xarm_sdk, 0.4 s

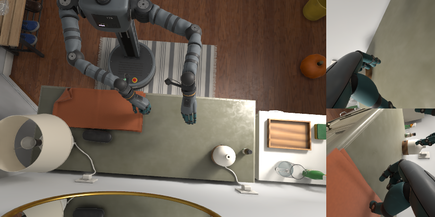R 547 204 35, 57 -3 -82, 2 100 -2, 31, tips 15 15 124, 15 79 125, 6 44 74, -10 40 66, -21 39 59. L 532 456 113, 7 37 -93, -98 18 0, 96, tips 15 12 123, 21 -104 125, 4 -106 126, -13 -107 122, -28 -102 103. Camera 697 312 1259, -14 1 -99, -7 100 2
right.set_servo_cartesian([546.8, 204.2, 34.5, -178.5, 35.0, 179.8])
right.set_gripper_position(279)
right.move_thumb(14.9, 14.9, 123.9)
right.move_index(15.3, 78.9, 125.3)
right.move_middle(6.2, 43.8, 74.0)
right.move_ring(-9.8, 40.1, 66.1)
right.move_little(-21.5, 39.5, 59.0)
left.set_servo_cartesian([532.0, 455.5, 112.9, 179.9, 22.1, -100.3])
left.set_gripper_position(850)
left.move_thumb(15.2, 12.4, 122.9)
left.move_index(21.2, -104.0, 124.8)
left.move_middle(4.1, -106.1, 125.6)
left.move_ring(-12.5, -107.0, 121.5)
left.move_little(-27.6, -102.5, 103.3)

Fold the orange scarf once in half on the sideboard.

right.set_servo_cartesian([543.2, 196.5, 17.6, -178.5, 34.9, 179.7])
right.set_gripper_position(281)
right.move_thumb(15.0, 14.6, 123.9)
right.move_index(15.3, 79.0, 125.3)
right.move_middle(6.2, 43.7, 74.7)
right.move_ring(-9.9, 40.1, 66.2)
right.move_little(-21.4, 39.6, 58.4)
left.set_servo_cartesian([532.0, 455.8, 112.8, 179.9, 22.1, -100.4])
left.move_thumb(15.3, 12.0, 123.4)
left.move_index(21.2, -105.3, 124.7)
left.move_middle(4.1, -105.9, 125.6)
left.move_little(-27.8, -103.6, 102.8)
